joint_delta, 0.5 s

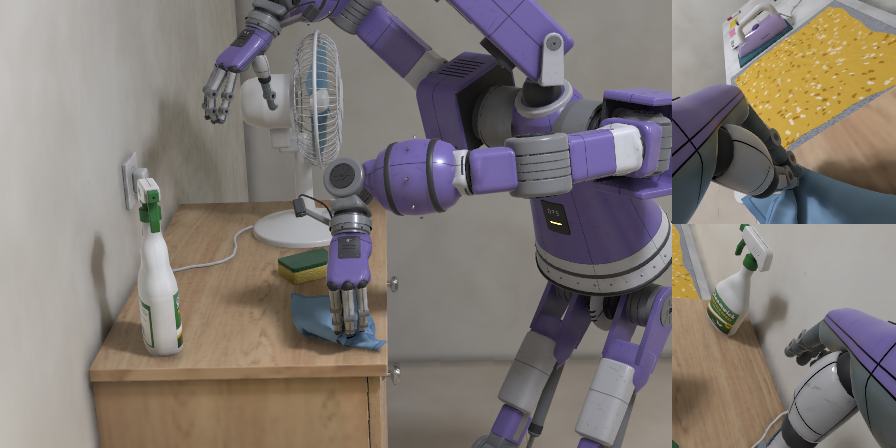R joints 11 130 36 93 113 -67 28, 518 -305 1252, 0 0 -100, 100 0 0, 96, tips 15 -12 123, 21 106 124, 4 106 125, -13 107 122. L joints 125 9 -103 71 64 -93 108, 631 47 990, 2 2 -100, -70 -71 -3, 0, tips 15 -43 125, 22 -48 125, 4 -50 125, -13 -47 122. Torso joints 419. Camera 1671 1202 1693, -63 -70 -33, -73 68 -4

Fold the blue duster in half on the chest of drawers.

L484503494486487516492500t503475488i496515493m501508496r500499500
